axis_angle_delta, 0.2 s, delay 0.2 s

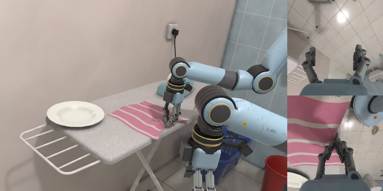R 471 -247 900, 1 -1 -100, -70 72 -1, 2. L 501 241 977, 0 0 -100, 0 100 0, 104. Camera 705 738 1426, -11 -91 -39, -99 7 12

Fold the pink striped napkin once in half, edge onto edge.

right position: 0.1 -0.1 0.7; rotation: 0.74 0.68 0.02 0.6; gripper: 0.0
left position: 0.0 0.0 0.0
